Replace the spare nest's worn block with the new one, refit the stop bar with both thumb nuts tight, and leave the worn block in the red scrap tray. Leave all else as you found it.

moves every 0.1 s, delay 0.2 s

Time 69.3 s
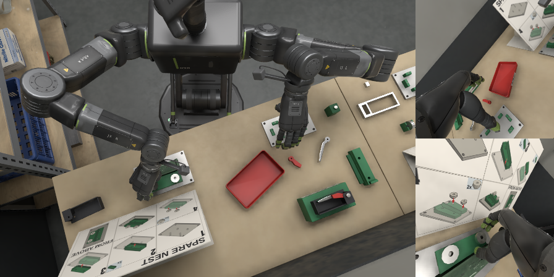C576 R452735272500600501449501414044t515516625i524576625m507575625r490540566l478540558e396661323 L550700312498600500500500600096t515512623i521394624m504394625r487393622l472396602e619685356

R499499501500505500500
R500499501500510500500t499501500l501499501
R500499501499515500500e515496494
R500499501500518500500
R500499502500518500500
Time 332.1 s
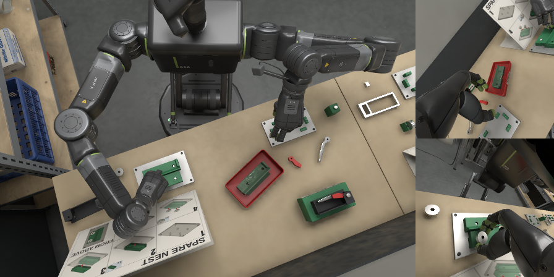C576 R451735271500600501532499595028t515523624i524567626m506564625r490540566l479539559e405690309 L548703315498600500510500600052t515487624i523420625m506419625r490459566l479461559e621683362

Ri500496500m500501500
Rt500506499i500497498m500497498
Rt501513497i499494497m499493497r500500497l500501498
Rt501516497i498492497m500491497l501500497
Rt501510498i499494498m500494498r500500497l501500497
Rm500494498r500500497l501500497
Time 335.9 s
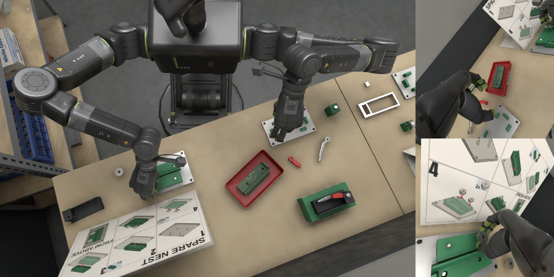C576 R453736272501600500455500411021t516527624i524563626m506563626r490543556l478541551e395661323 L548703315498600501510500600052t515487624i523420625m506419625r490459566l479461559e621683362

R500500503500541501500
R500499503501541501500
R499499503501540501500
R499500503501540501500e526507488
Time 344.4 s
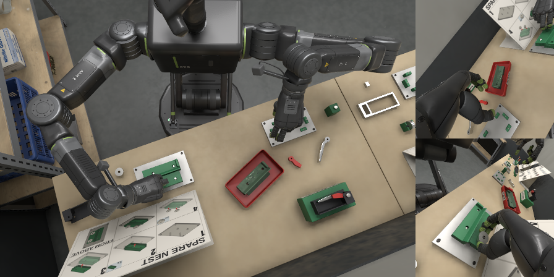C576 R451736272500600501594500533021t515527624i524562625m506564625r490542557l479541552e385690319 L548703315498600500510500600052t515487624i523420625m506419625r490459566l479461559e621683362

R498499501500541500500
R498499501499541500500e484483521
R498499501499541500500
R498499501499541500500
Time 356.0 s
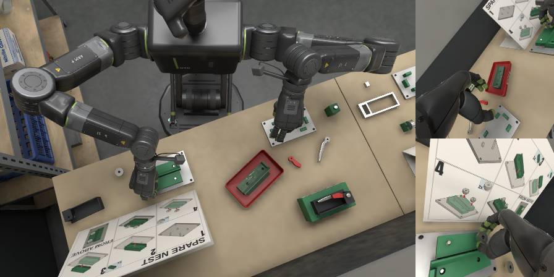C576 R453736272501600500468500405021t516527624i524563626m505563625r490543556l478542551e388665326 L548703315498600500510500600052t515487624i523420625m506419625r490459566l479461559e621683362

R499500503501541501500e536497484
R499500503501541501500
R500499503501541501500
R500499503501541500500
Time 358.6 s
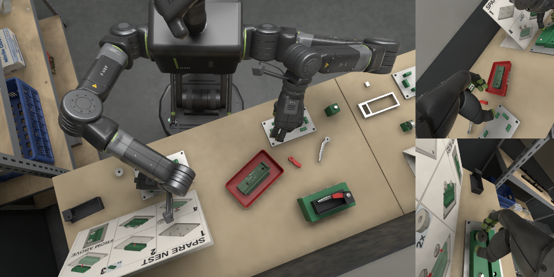C576 R453736271500600501401500511043t515518624i524576625m506576625r490540565l479539556e417667312 L548703315498600500510500600052t515487624i523420625m506419625r490459566l479461559e621683362

R499498501500452499500l500500502
R499498502500450499500
R500499501500450500500m500499500e464496517
R500498500499450500500l501500501
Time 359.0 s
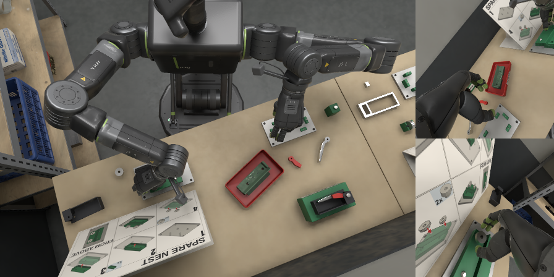C576 R452735272500600501410501456043t515518624i524576625m506576626r490540566l478539558e409663316 L548703315498600500510500600052t515487624i523420625m506419625r490459566l479461559e621683362

R500498501500450500500
R499498501500450499500e455510523
R498499501500450499500
R498498501500450499500e459516524
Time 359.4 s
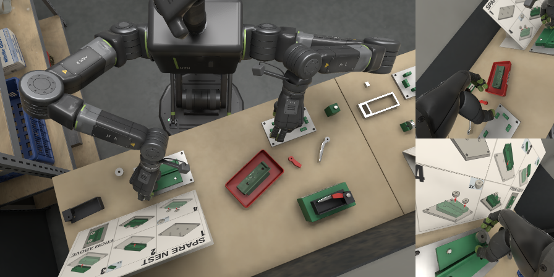C576 R453735272500600501461501408043t515518624i524576625m506575625r490540566l479539560e394663323 L548703315498600500510500600052t515487624i523420625m506419625r490459566l479461559e621684362

R499499501500451499500
R499498501499454499500
R499500501500457499500
R499499500500460499500
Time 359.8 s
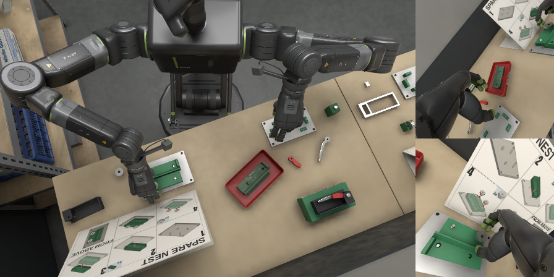C576 R452735273499600501529501404042t515518624i524576625m506575625r490540566l479539560e378669332 L548702315498600500510500600052t515487624i523420625m506419625r490459566l479461559e621683362

R499500499500460499500
R499499500500460499500
R499499500500459499500
R500499501500456500500
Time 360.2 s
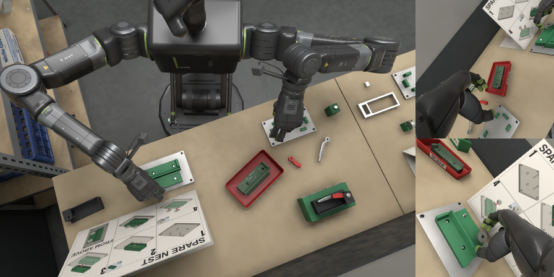C576 R451735273500600500576501435042t515518624i524576625m506575625r490540566l479539560e372677334 L548703315498600500510500600052t515487624i523420625m506419625r490459566l479461559e621683362

R500500501500453500500
R500500501500450500500e523516474
R500499501500449499500
R500498501500449499500
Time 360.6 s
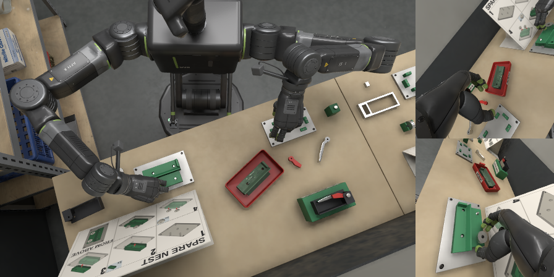C576 R451735272499600501600501491042t515518624i524576625m506575625r490540566l479539560e374687328 L548703315498600500510500600052t515487624i523420625m506419625r490459566l479461559e621683362

R500500501500450500500e539504471
R500500501499449501500
R500499501499449501500
R500500501500455501500e540499480
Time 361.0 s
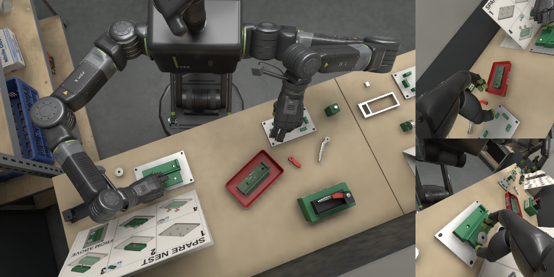C576 R451735272501600500581499558042t515518624i524576625m506575625r490540566l479539560e387691317 L548703315498600500510500600052t515487624i523420625m506419625r490459566l479461559e621683362

R500502501500466501500
R499502501500479501500
R499501501500490501500
hold
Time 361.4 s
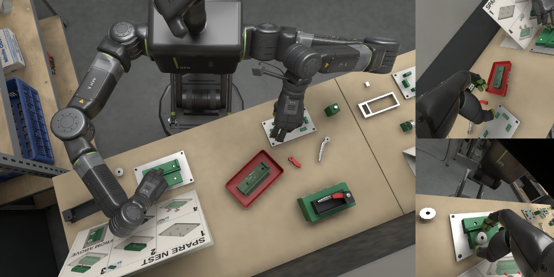C576 R451735271501600501537499593042t515518624i524575625m506575625r490540566l479539560e402691309 L548703315498600500510500600052t515487624i523420625m506419625r490459566l479461559e621683362

hold
hold
Rt500504501i500496501m500495500
Ri500496501
Rt500504500i500495500m500494500
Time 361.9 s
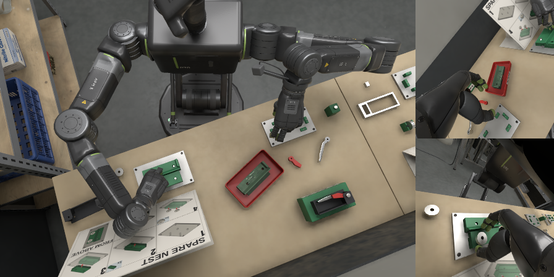C576 R451735271500600501532499595042t515518624i524575625m506575626r490540566l479539560e404691308 L548703315498600500510500600052t515487624i523420625m506419625r490459566l479461559e621683362

Rt500505500i500492499m500495500
Rt500505500i500492499m500494500
Rt500499500m500494500
Rt500499500i500495500m500494500
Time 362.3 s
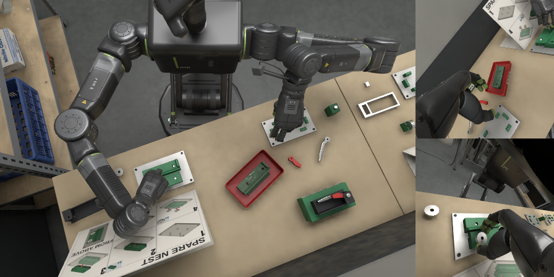C576 R451735271500600501532499595031t515523625i524570626m506568626r490540566l479539560e404691308 L548703315498600500510500600052t515487624i523420625m506419625r490459566l479461559e621683362

Ri500495500m500494500
Ri500495500m500499500
Ri500495500m500500499
Rt500504500i500499500m500497499
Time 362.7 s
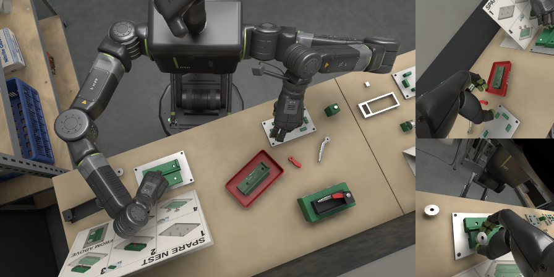C576 R451736271500600501532499595025t515522625i524563625m506562626r490540566l479539560e404691308 L548703315498600500510500600052t515487624i523420625m506419625r490459566l479461559e621683362

Rt501511498i499496499m500493498r500500499l500500499
Rt501517496i498493497m499491497r500500497l500500497
Rt501513497i499494498
Rr500500497l501500497
R499499501499501500500m500492497r500500497
R498499501499507500500l501501498
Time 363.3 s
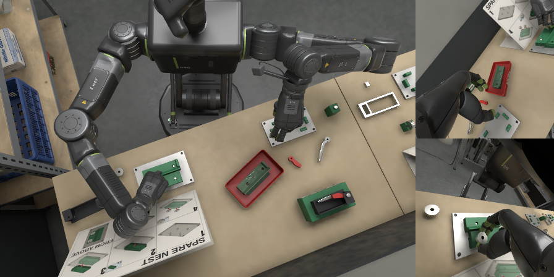C576 R451736271500600501532499595022t514525624i524562625m506561626r490540564l479539557e404691308 L548703315498600500510500600052t515487624i523420625m506419625r490459566l479461559e621683362

R498499501500515500500r500500497l500500498
R498499500500526500500t502513497i499494498l500500498e480500509
R498499500500535500500t503515496i499493498m500491496r500501497l500500498
R498499501500540500500t503516496i498492498m500490496l500501498e466498517
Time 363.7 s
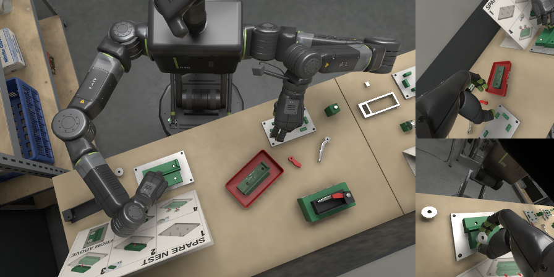C576 R451736271500600500541500591022t514525625i524562625m506561626r490540560l479540554e402692309 L548703315498600500510500600052t515487624i523420625m506419625r490459566l479461559e621683362

R498499501500541500500t503517495i498491497m500489495r500501498
R498499501500542500500r500501498l500501499
R497499501499542500500i499492497l500501499e467496524
R497499501499541500500
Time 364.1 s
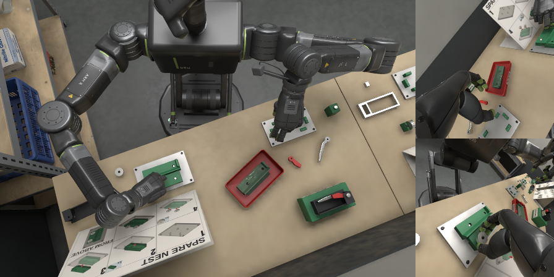C576 R451736272499600501585500553021t513526624i523562625m507561626r490541557l479540552e386691317 L548703315498600500510500600052t515487624i523420625m506419625r490459566l479461559e621683362

R497499501500541500500t504516496r499502499e473490525
R497499501500541499500
R498499502500541499500
R498499502500541500500e485482520
